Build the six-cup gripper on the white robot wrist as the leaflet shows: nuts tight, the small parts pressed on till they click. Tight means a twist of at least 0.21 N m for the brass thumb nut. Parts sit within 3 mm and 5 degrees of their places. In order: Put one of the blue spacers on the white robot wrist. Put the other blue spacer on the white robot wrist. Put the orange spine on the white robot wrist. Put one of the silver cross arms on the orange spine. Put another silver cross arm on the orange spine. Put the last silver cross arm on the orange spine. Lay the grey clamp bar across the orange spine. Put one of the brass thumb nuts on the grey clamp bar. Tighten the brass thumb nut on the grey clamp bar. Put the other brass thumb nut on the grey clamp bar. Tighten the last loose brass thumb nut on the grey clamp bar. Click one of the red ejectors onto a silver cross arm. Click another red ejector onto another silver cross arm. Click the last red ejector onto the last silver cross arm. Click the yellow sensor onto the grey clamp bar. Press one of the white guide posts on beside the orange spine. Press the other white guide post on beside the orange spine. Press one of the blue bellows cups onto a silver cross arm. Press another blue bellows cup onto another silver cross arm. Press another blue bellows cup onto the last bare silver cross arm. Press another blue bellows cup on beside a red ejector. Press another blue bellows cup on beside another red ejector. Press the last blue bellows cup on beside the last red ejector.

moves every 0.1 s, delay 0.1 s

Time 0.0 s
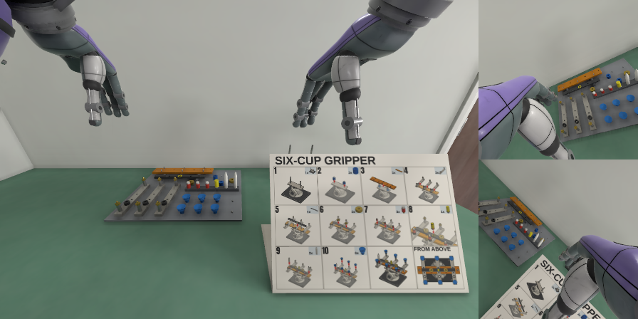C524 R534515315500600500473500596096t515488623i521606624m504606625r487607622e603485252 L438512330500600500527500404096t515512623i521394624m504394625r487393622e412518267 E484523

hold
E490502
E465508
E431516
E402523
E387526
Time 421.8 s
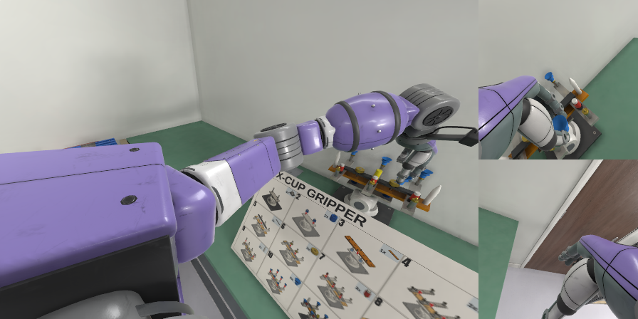C532 R616511163500600500596500529096t515488623i521606624m504606625r487607622e547507116 L618569337498600498411497455018t515471624i524439626m506438625r490457555e525541327 E563532

L520513490500499499500
L510515496
L504513499
L501508501
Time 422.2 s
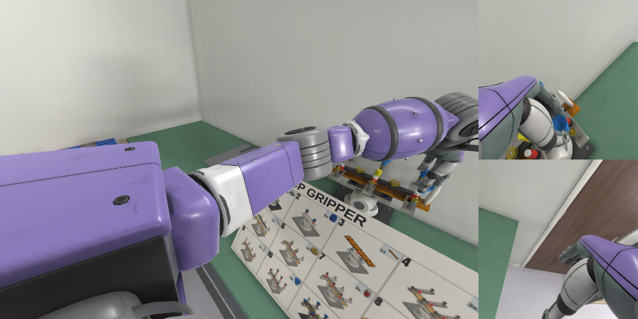C532 R616511163500600500596500529096t515488623i521606624m504606625r487607622e547507116 L627573332498600498411497454018t515471624i524439626m506438625r490457555e533540319 E563532

L500506501
hold
hold
hold
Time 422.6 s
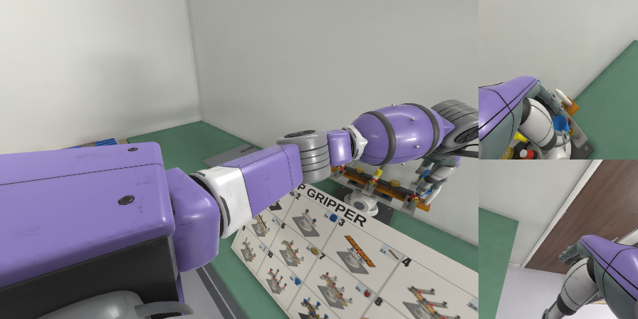C532 R616511163500600500596500529096t515488623i521606624m504606625r487607622e548507116 L628575332499600498411498454018t515471624i524439626m506438625r490457555e533542319 E563532

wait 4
L500502500
L500504499
L500505499
L500504500
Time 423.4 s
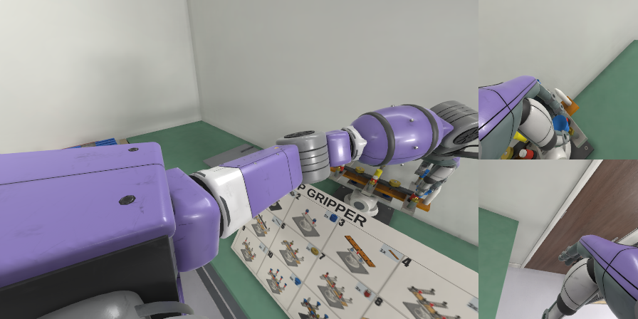C532 R616511163500600500596500529096t515488623i521606624m504606625r487607622e548507116 L628576332499600498411498454018t515471624i524439626m506438625r490457555e533542319 E563532

L500504500
L500503500
L500503500
L500503500
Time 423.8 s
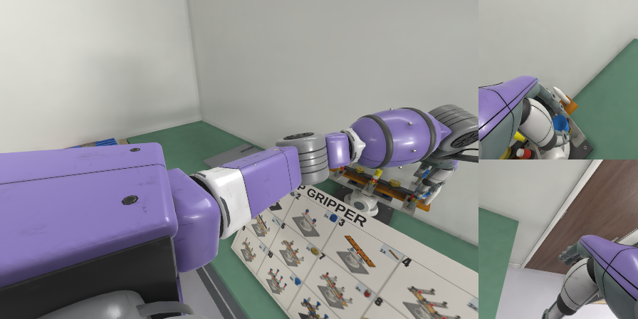C532 R616511163500600500596500529096t515488623i521606624m504606625r487607622e548507116 L628578332499600498411498454018t515471624i524439626m506438625r490457555e533543320 E563532

hold
hold
hold
Lt501487496i499508497m500505498
Lt500497500i500502500m500501500
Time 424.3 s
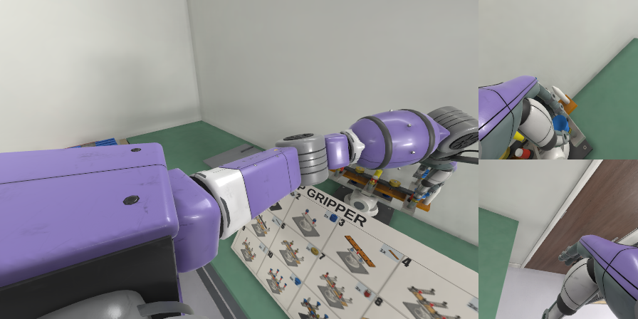C532 R616511163500600500596500529096t515488623i521606624m504606625r487607622e548507116 L628578332499600498411498454018t515471624i524439626m506438625r490457555e532543320 E563532

Lt500501500i500499500m500499500
Lt500501500i499498500m500499500
Lt500501500i499498500m500498500
Lt500502500i500498500m500498500
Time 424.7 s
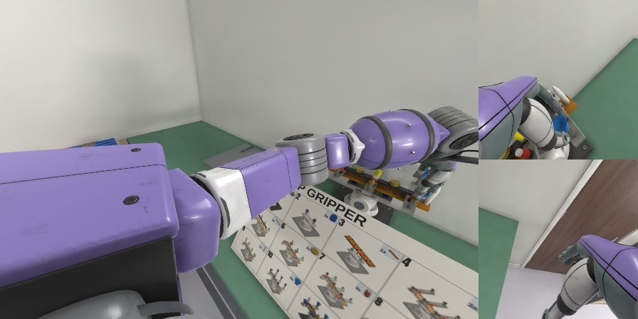C532 R616511163500600500596500529096t515488623i521606624m504606625r487607622e548507116 L628578332499600498411498454022t515474625i524437626m506436625r490457555e532543320 E563532

Lt500506499i500491499m500493499r500501503
Lt500507500i500490499m500492500r500502506
Lt500504500i500493499r500503507
Lt500501500r500501506
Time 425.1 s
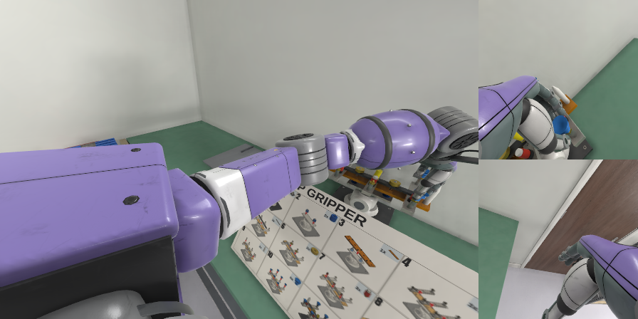C532 R616511163500600500596500529096t515488623i521606624m504606625r487607622e548507116 L628578332499600498411498454034t515479624i524429626m506430625r490458558e532543320 E563532

L500499500t500499500r500500504
L500495500501500499500i500501500r500500503
L499492500
L499491499502500498500
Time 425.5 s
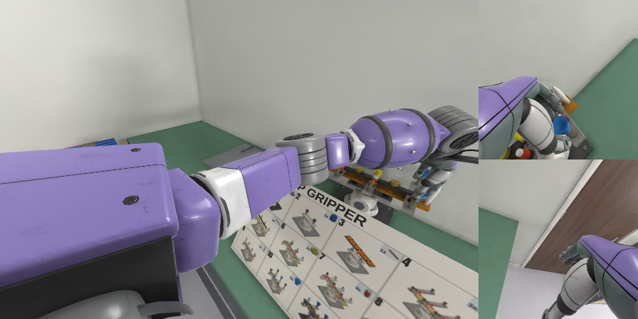C532 R616511163500600500596500529096t515488623i521606624m504606625r487607622e548507116 L628578332499600499411499454037t515479624i524427625m506427625r490460565e532543320 E563532

L499492499
L499494499501500499500
L499495500501500499500
hold
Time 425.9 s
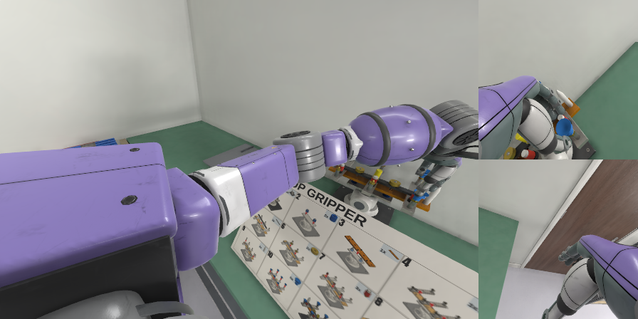C532 R616511163500600500596500529096t515488623i521606624m504606625r487607622e548507116 L627574332501600501411502454036t515479624i524428625m506427625r490460566e531542321 E563532

hold
hold
L501500500t500496500i500503500m500504500
Lt500490500i500509500m500510500
Lt500488500i500511500m500512500
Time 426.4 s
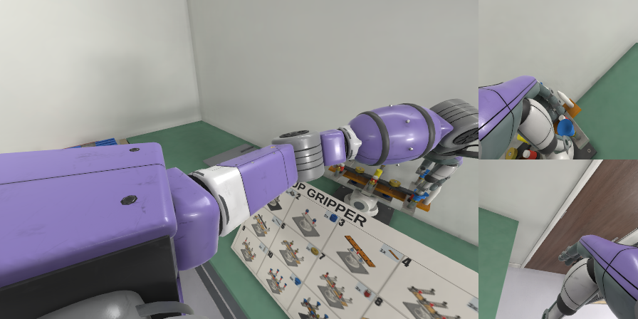C532 R616511163500600500596500529096t515488623i521606624m504606625r487607622e548507116 L627574332502600501411502454032t515477625i524430625m506430625r490460566e531542321 E563532

L500501499m500508500
Lt501491498i499504499m500504498r500500499
L500502500t500499500i500502500m500502500r500500501
L500502501t500498499i500501500m500502499r500500501
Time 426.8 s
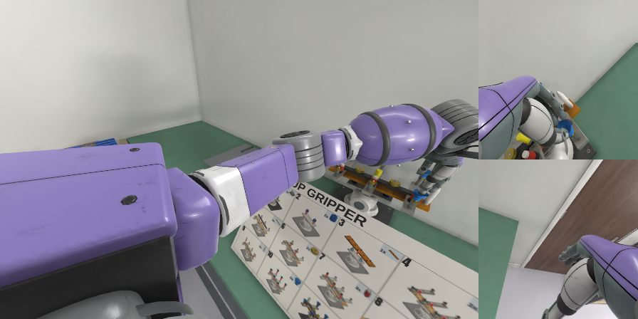C532 R616511163500600500596500529096t515488623i521606624m504606625r487607622e548507116 L627574331502600501411502454011t515466624i524439625m506440625r490460566e531543321 E563532

L500504501t501488496i499506498m500507498r500500498
L500506500t500501500i500501500m500499500r500500499
L500507500t501494498i499503499m500502499r500500499
L500507500t499506503i501498502m500498502r500500501
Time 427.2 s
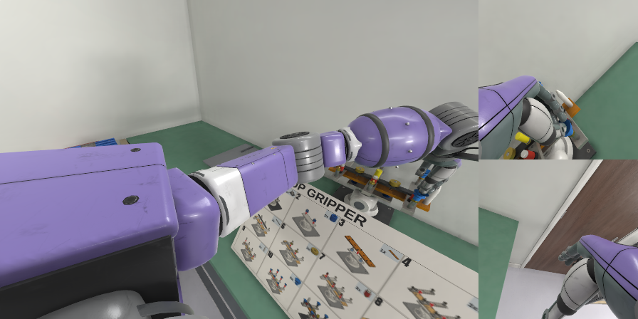C532 R616511163500600500596500529096t515488623i521606624m504606625r487607622e548507116 L627575332502600501411502454000t516458622i523444624m506444624r490460565e531543321 E563532

L500509500t500502501i500498501m500500501
Lt500496498i500502499m500503499r500499498
L500509500t501492497i499504498m500505498r500500497
Lt501494498i500503499m500504498r500500497
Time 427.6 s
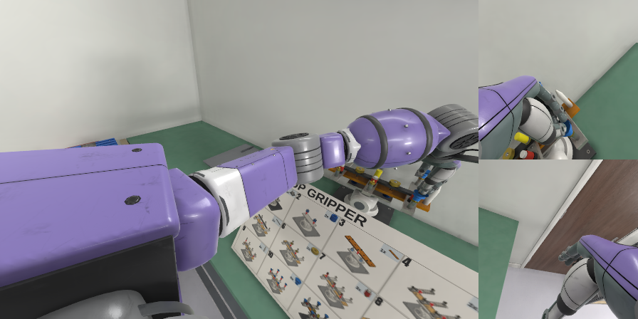C532 R616511163500600500596500529096t515488623i521606624m504606625r487607622e548507116 L628576332503600502411503454000t515459622i523444624m506444624r490460565e531544321 E563532

Lt500497500m500502500r500500497
Lt500499500m500501500
L499503499499500501500t500505501i500496501m500495501r500500499
L499498500t499517503i501487502m500486502r500500503
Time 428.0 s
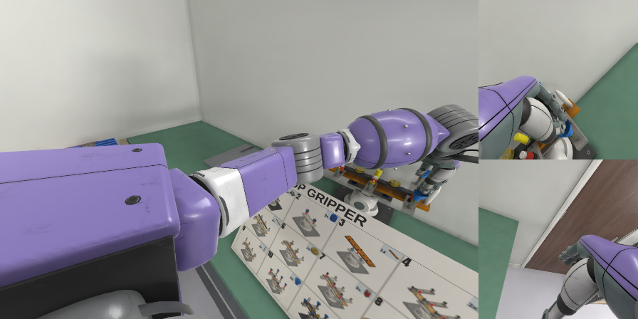C532 R616511163500600500596500529096t515488623i521606624m504606625r487607622e548507116 L628576332503600502411504454000t516455621i523445624m506446623r490459561e531544321 E563532

L496490503500500500500t499524503i501485502m500483502r500500505
L490483507t499523502i500484501m500484501
L477485514t500513500i500491500
L465494520t500505500r500500501e468501527
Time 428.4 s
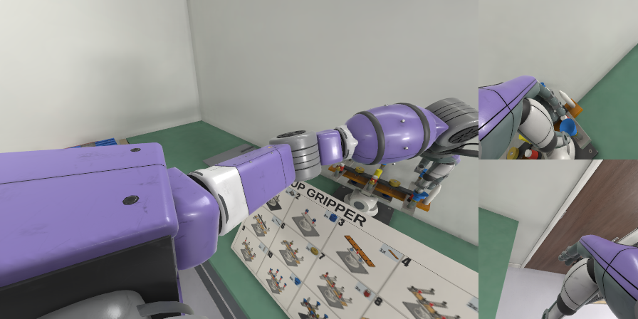C532 R616511163500600500596500529096t515488623i521606624m504606625r487607622e547507116 L626572333503600501412504454033t515477624i524429626m506429625r490460565e529543323 E563532

L458503525500501501500t500501500
L455509526
L454514526
L454514525499501500500
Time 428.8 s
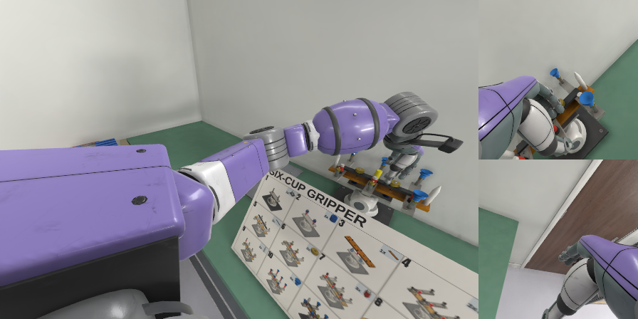C532 R616512163500600500596500529096t515488623i521606624m504606625r487607622e548507116 L610573342503600502411503454042t515482624i524425625m506425625r490460566e514545334 E563532

L453515526
L451516527
L451516527500501501500e449500513
L451516527
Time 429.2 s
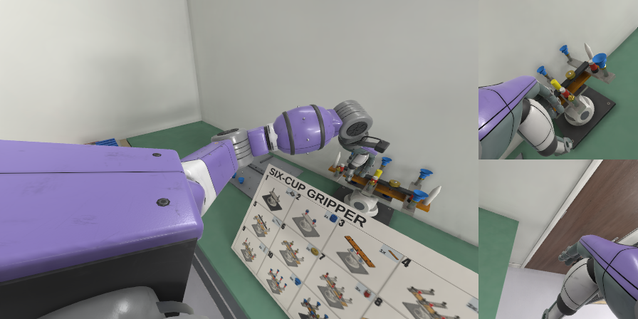C532 R616512163500600500596500529096t515488623i521606624m504606625r487607622e548507116 L590579353503600502411504455042t515482624i524425625m506425625r490460566e494550342 E563532

L453516527
L453516527499501500500
L452515526
L450515526
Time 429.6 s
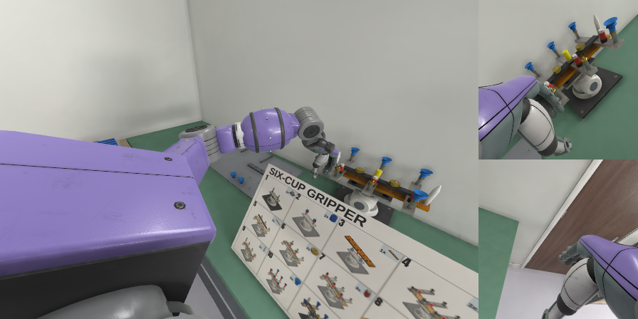C532 R616511163500600500596500529096t515488623i521606624m504606625r487607622e548507116 L570585364503600502410503456042t515482624i524425625m506425625r490460566e473548345 E563532

L451515525500501500500
L452515526
L453515527500501501500
L452516528
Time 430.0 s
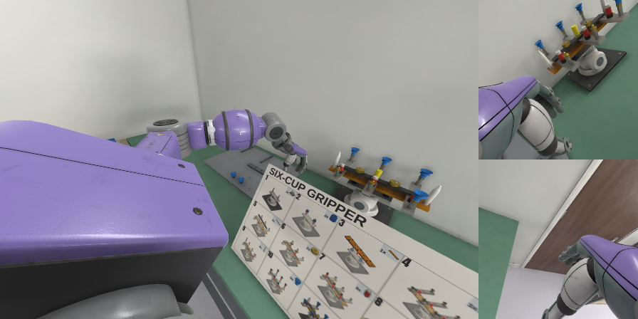C532 R616511163500600500596500529096t515488623i521606624m504606625r487607622e548507116 L550591375503600502410504457042t515482624i524425625m506425625r490460566e455543343 E563532

L452516527
L452515526500501500500
L452515526
L453516525
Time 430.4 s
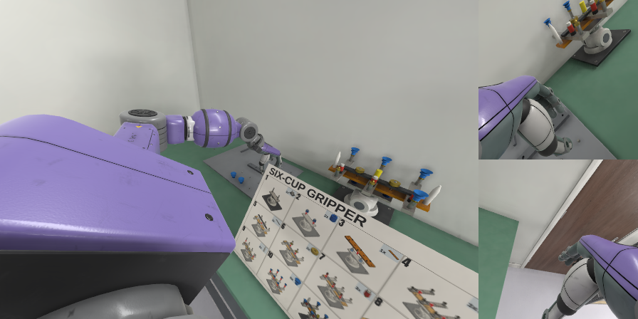C532 R616511163500600500596500529096t515488623i521606624m504606625r487607622e548507116 L530598386503600502409503459042t515482624i524425625m506425625r490460566e443536340 E563532

L455516524
L459516523500501500500
L466515520
L474515515
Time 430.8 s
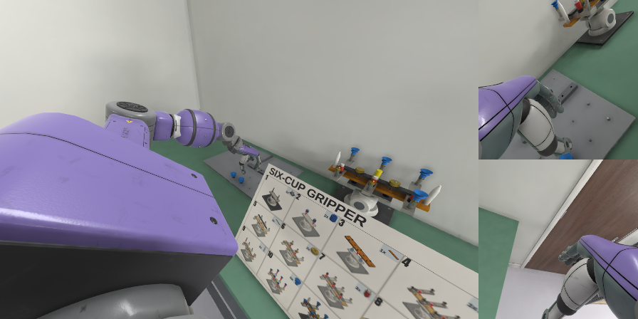C532 R616511163500600500596500529096t515488623i521606624m504606625r487607622e548507116 L511605397503600501409503459042t515482624i524425625m506425625r490460566e439533338 E563532

L482515510
L490514506
L496508503
L499503500
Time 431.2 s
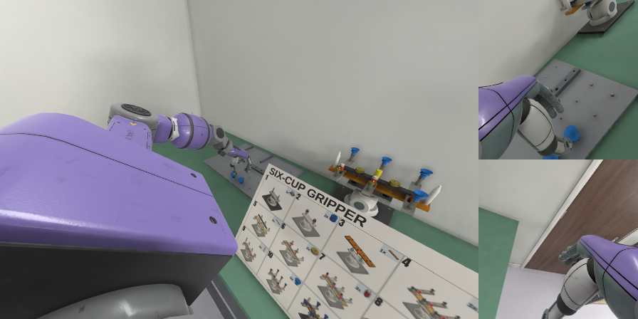C532 R616511163500600500596500529096t515488623i521606624m504606625r487607622e548507116 L503610401503600501409503460042t515482624i524425625m506425625r490460566e440534338 E563532

hold
hold
L501506500
L502513501
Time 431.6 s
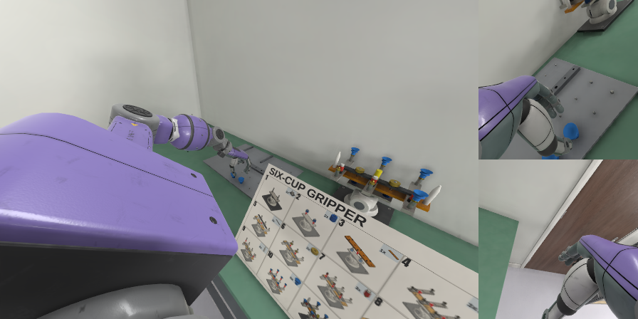C532 R616511163500600500596500529096t515488623i521606624m504606625r487607622e548507116 L502611401503600502409503460042t515482624i524425625m506425625r490460566e440534338 E563532

L502517501499500501500
L501517500
L500516500
L500513500
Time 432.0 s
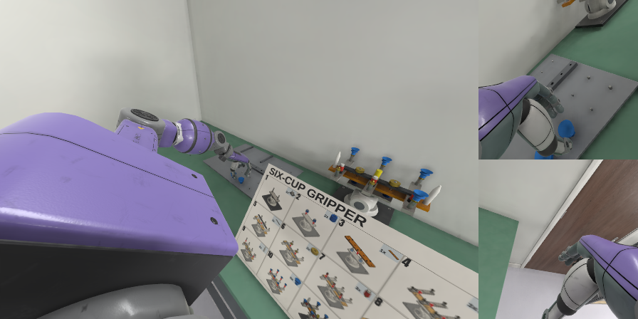C532 R616511163500600500596500529096t515488623i521606624m504606625r487607622e548507116 L503617401502600501408502460042t515482624i524425625m506425625r490460566e442537339 E563532

L500510500
L500508500
hold
hold
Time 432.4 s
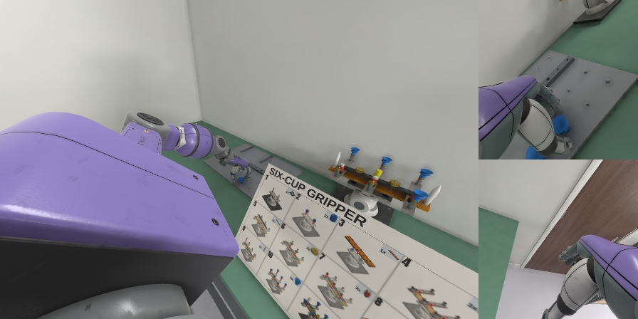C532 R616511163500600500596500529096t515488623i521606624m504606625r487607622e548507116 L503622402502600501409502460042t515482624i524425625m506425625r490460566e444539340 E563532

hold
Lt500495500i500505500m500505500
hold
L500499500t500495500i500505500m500505500
Lt500496500i500505500m500505500
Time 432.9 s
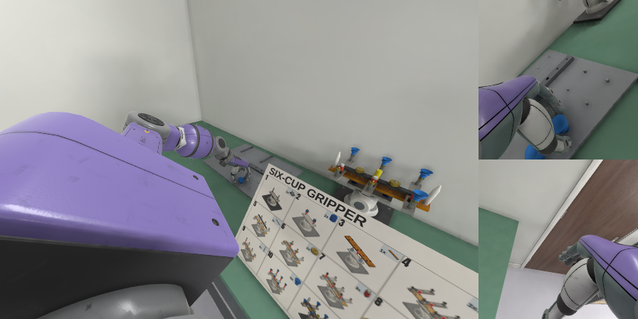C532 R616511163500600500596500529096t515488623i521606624m504606625r487607622e548507116 L503622402502600501409502460035t515478624i524429625m506429625r490460566e444540340 E563532

Lt500496500i500505500m500505500
Lt500496500i500505500m500505500
Lt500496500i500505500m500505500
Lt500496500i500505500m500505500
